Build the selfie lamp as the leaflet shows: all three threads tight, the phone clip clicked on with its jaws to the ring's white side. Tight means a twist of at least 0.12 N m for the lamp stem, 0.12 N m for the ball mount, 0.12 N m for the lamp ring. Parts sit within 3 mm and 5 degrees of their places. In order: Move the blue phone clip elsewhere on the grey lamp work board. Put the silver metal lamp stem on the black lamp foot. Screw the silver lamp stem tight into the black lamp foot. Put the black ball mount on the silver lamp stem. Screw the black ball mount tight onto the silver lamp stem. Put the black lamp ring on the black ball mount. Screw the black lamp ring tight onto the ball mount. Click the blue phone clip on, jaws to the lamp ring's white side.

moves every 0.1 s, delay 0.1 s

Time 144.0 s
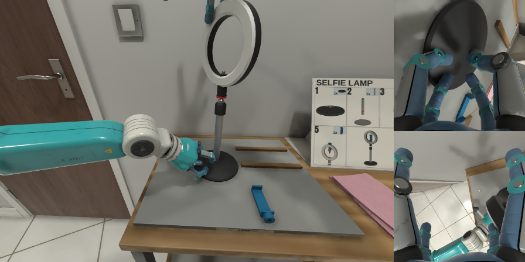C529 R500468360476580554533560427126t500427623i573500623m500574623r427500623e569450293 L504568333564566540502447585028t500521623i520500623m500479623r479500623e407521279 E503529

R544498499
R539498482
R528499469 Li507500502
R515501459m500501499
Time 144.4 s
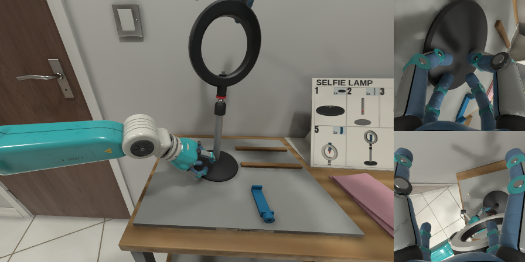C529 R517468357475580555533560427126t500427623i573500623m500571624r427500623e583452292 L504568333564566540502447585028t500521623i520500623m500479623r479500623e406521279 E503529

R499501457m500502499
R482501461m500503499e500494499
R467499472
R456499486m500502499
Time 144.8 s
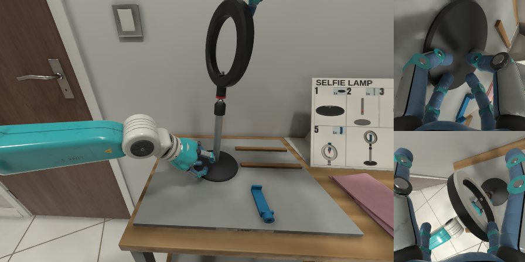C529 R514469341476580555533560427126t500427623i573500623m500572623r427500623e592453289 L504568333564566540502447585028t500521623i520500623m500479623r479500623e406521280 E503529

R454499502m500501500
R461499517
R472498529
R486499539m500498501
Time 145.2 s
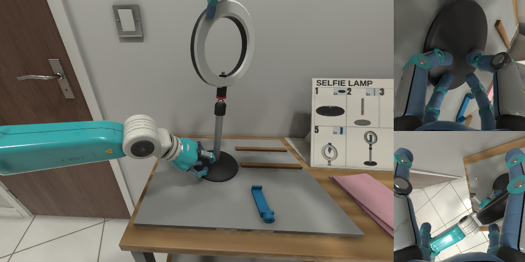C529 R497469343476580554533560427126t500427623i573500623m500575623r427500623e576450293 L504568333564566540502447585028t500521623i520500623m500479623r479500623e407521280 E503529

R502500542 Li508500502
R520500540m500497501
R534499532m500497501
R544497518
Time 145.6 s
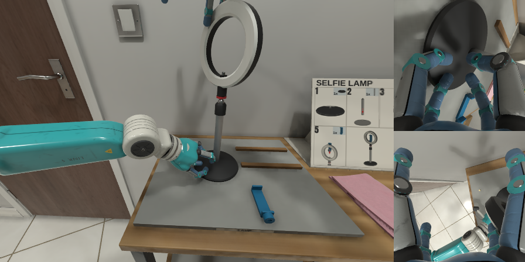C529 R500469360476580554533560427126t500427623i573500623m500573623r427500623e569451293 L504568333564566540502447585028t500521623i520500623m500479623r479500623e407521279 E503529

R545496500m500499500
R539496483
R528497470m500501499
R514497462m500503499
